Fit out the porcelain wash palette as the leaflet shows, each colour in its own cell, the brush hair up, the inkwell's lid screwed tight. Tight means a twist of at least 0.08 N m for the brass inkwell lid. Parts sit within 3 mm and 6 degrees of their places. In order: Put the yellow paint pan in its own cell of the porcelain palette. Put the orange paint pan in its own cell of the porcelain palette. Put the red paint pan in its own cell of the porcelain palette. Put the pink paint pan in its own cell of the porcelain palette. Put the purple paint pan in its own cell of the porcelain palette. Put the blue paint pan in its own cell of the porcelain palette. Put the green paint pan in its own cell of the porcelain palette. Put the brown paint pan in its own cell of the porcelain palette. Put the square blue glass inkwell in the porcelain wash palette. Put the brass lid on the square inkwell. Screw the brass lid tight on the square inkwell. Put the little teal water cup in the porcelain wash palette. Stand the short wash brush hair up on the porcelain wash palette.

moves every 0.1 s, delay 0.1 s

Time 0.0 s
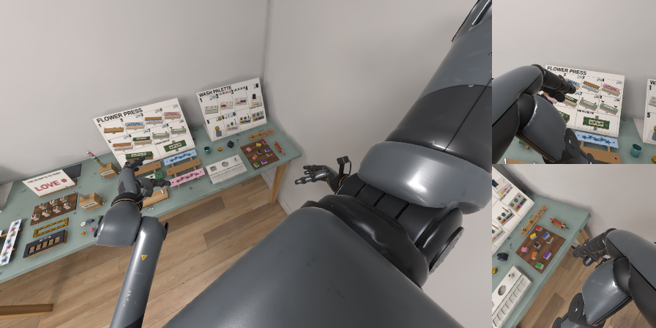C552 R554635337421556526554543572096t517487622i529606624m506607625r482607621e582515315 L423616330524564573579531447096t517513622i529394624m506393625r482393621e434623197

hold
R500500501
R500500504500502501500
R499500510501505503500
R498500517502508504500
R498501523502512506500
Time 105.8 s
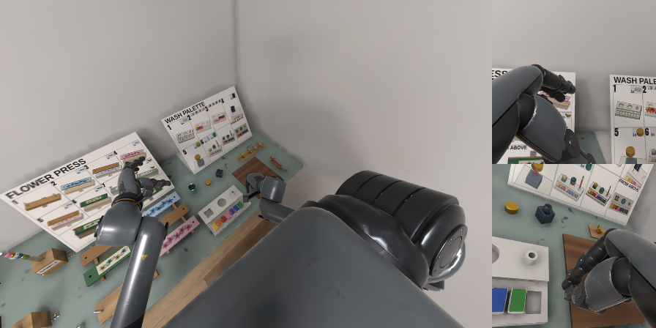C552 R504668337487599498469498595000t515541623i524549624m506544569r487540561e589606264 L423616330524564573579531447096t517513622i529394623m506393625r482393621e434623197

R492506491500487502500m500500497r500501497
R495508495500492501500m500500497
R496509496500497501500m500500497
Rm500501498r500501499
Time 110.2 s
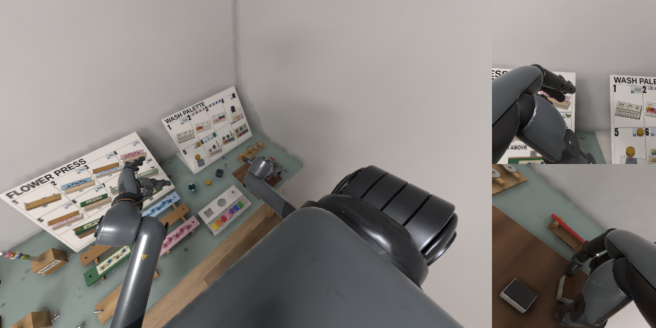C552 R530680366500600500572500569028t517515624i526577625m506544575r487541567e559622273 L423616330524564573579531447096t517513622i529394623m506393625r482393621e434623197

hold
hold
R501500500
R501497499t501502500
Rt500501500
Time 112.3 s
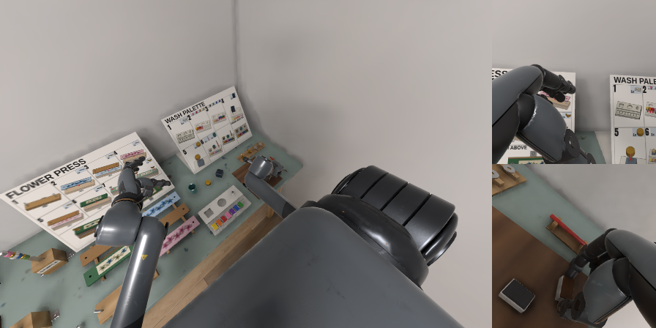C552 R530679366500600500573500569016t517523623i525567625m506544575r487541567e559622272 L423616330524564573579531447096t517513622i529394623m506393625r482393621e434623197

Rt500499500i500502500
Rt500498500i500503500
R499498500t500496500i500503500
R498497501t500493500i500507500
Rt500495500
hold
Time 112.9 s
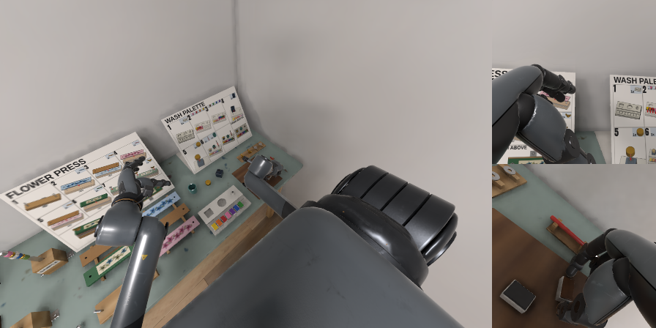C552 R530679366500600500573500569023t516518623i526573625m506544575r487541567e559622272 L423616330524564573579531447096t517513622i529394623m506393625r482393621e434623197

Ri500502500
hold
Rt501504500i500497500
R500500500500499500500t500506500i499495500
hold
R500500500500500500500t500504500i500495500
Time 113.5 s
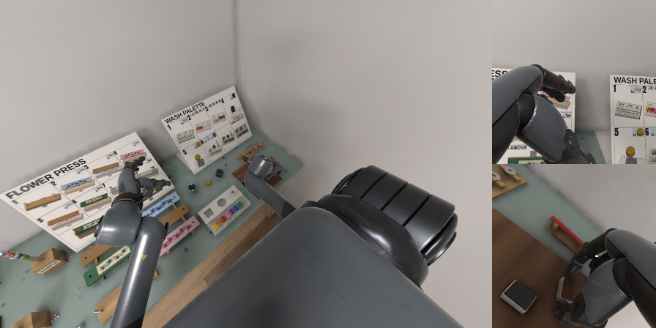C552 R530679366500600500572500569023t517519623i526573625m506544575r487541567e559622272 L423616330524564573579531447096t517513622i529394623m506393625r482393621e434623197

Rt500504500i499495500
Ri499495500
Rt500504500i499495500
Rt500499500i500499500
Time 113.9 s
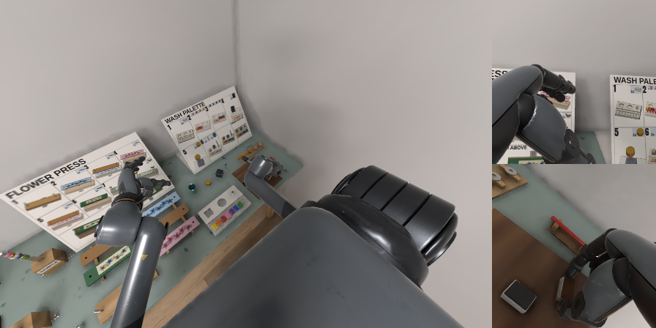C552 R530679366500600500572500569015t517524624i525568625m506544575r487541567e559622272 L423616330524564573579531447096t517513622i529394623m506393625r482393621e434623197

Rt501503499i500496498m500500499r500500499
Rt501508498i499492497m500500497r500500497
Rt501511498i499490497
R500498499m500500497r500500497
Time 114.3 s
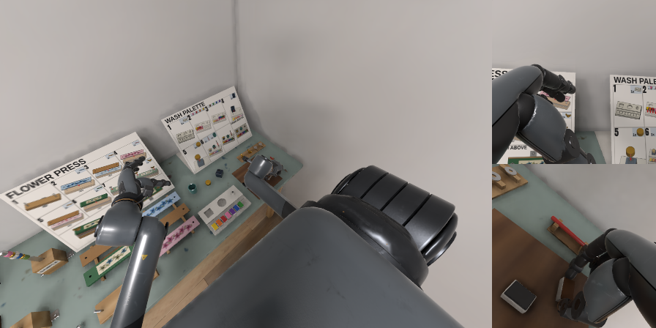C552 R530679366500600500572500569014t517524623i525566624m506544574r487541566e559622272 L423616330524564573579531447096t517513622i529394623m506393625r482393621e434623197

R499489498500499500500m500500497r500500497
R497481496500496500500m500500497r500500497
R494480492501491501500m500500497r500500497
R491484488501485501500m500500497r500500497
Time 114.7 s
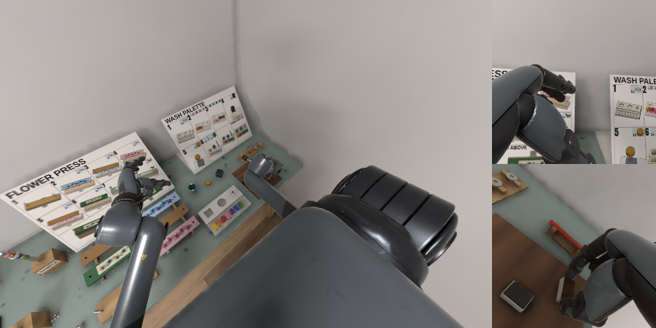C552 R529675365500600500570500571012t516526623i525565624m506544570r487541562e560622271 L423616330524564573579531447096t517513622i529394623m506393625r482393621e434623197

R488487485501483501500
R485489483501482502500t502510498m500500497r500501497
R485493484500482502500e520492489
R487496485500482502500m500500497e521491492
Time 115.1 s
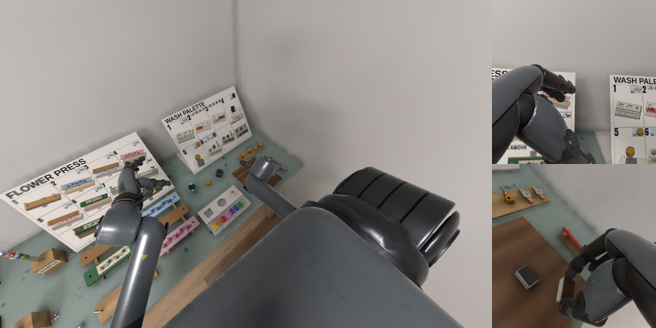C552 R524668359498600501551500586012t516526623i525565624m506544567r487541559e566620265 L423616330524564573579531447096t517513622i529394623m506393625r482393621e434623197

R488498486501482502500r500501499e520490492
R488499486501482502500e518490493
R486499484501482502500e517490494
R486500483501483502500e517490495
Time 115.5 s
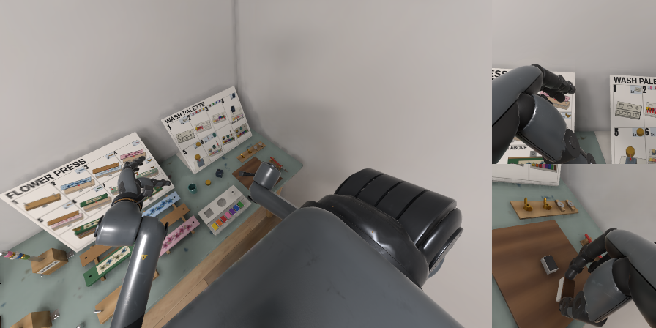C552 R518667353495600501526500596012t516526623i525565624m506544564r487542557e575616262 L423616330524564573579531447096t517513622i529394623m506393625r482393621e434623197

R486500484501483502500
R486500484500482503500
R487501485500482502500
R487501485501482502500
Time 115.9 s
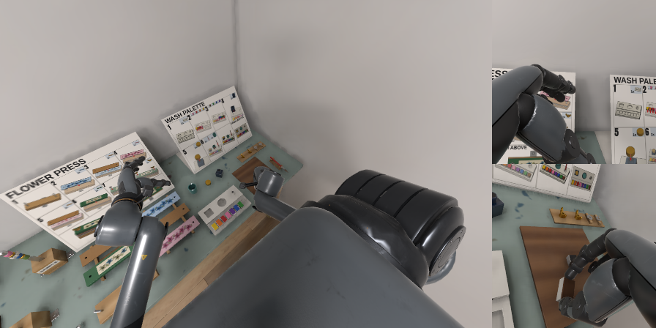C552 R512667346492600500500500600012t516526623i525565624m506544564r486542557e582611261 L423616330524564573579531447096t517513622i529394623m506393625r482393621e434623197

R487501486501483502500
R487502485501483502500
R486505484501482502500
R485507483500482502500
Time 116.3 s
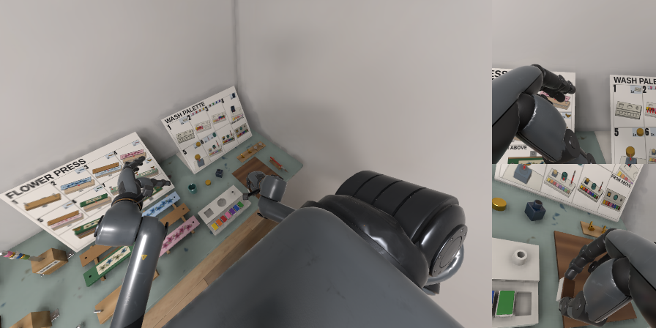C552 R506668340490599499474498597012t516526623i525565624m506544564r486542557e588607262 L423616330524564573579531447096t517513622i529394623m506393625r482393621e434623197

R488507486500485502500
R492506491500488502500
R494508494500492501500
R495509496e500500504
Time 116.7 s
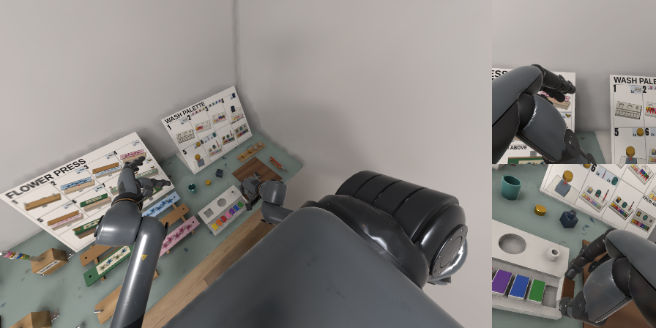C552 R501671334487599497453496588012t516526623i525565624m506544564r486542557e592604266 L423616330524564573579531447096t517513622i529394623m506393625r482393621e434623197

R497506498500499501500t503509498m500501499
R500502499
hold
hold
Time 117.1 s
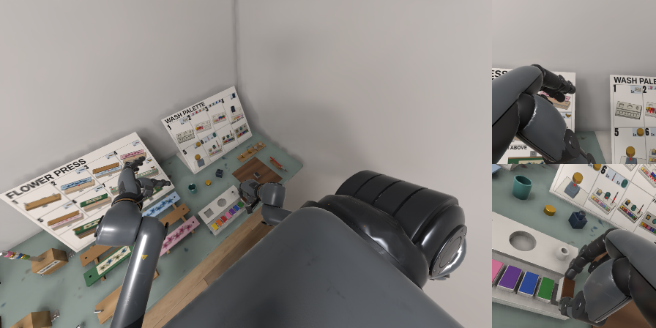C552 R499673332487599497450496586013t516526623i525565624m506545563r486542557e592604267 L423616330524564573579531447096t517513622i529394623m506393625r482393621e435623197

R499503500500501499500
R498505501
R498505501501500499500
R499504500501500499500
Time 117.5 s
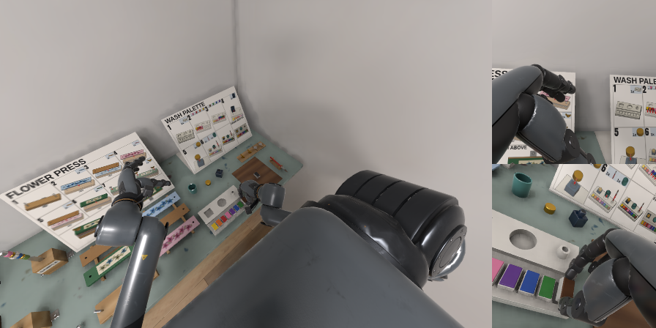C552 R499674333487599497450496587013t517526623i525565624m506545563r486542557e590605267 L423616330524564573579531447096t517513622i529394623m506393625r482393621e434623197

R500503500
R501502500
R502501500
R502501500
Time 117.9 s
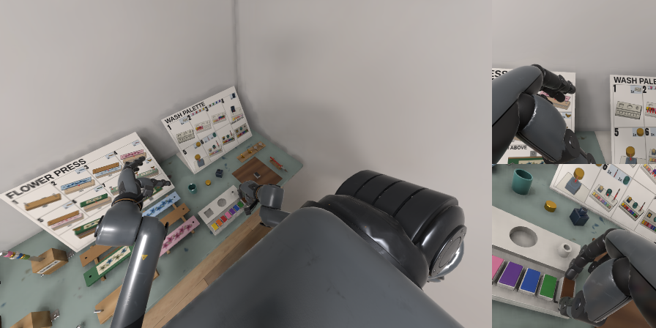C552 R499676333488599498450496587013t517526623i525565624m506545563r486542557e590606267 L423616330524564573579531447096t517513622i529394623m506393625r482393621e434623197

R501501500500500498500
R500501500501500496500
R499502500501500494500
R498502499501500493500
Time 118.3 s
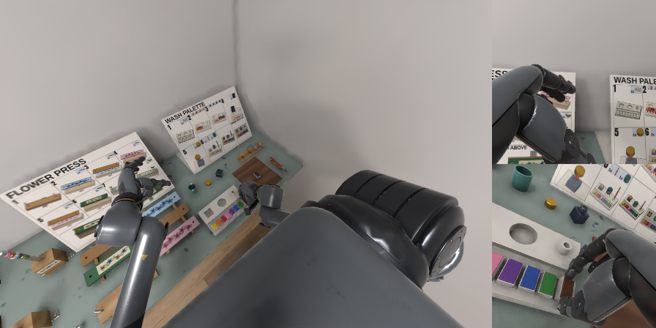C552 R500676333491600498450497587013t517526623i525565624m506545563r486542557e589606267 L423616330524564573579531447096t517513622i529394623m506393625r482393621e434623197

R498502499502500493500
R498502500502500494500
R499501500501500496500
hold
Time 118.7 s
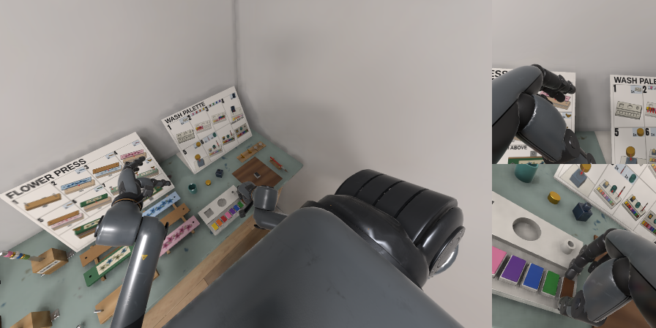C552 R499677333501600501450500587013t517526623i525565624m506545563r486542557e587608268 L423616330524564573579531447096t517513622i529394623m506393625r482393621e435623197

hold
Rt500507498i499493498
Rt500502500i500498500
Rt500499500i500501500
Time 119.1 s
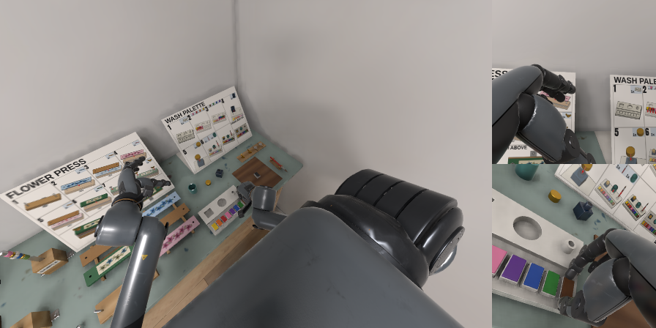C552 R499677332502600501450500587013t517526623i525565625m506545563r486542557e586609268 L423616330524564573579531447096t517513622i529394623m506393625r482393621e435623197

Ri500501500
R501498500t500498500i500502500
R500494501t500498500i500502500
R498486502501499500500
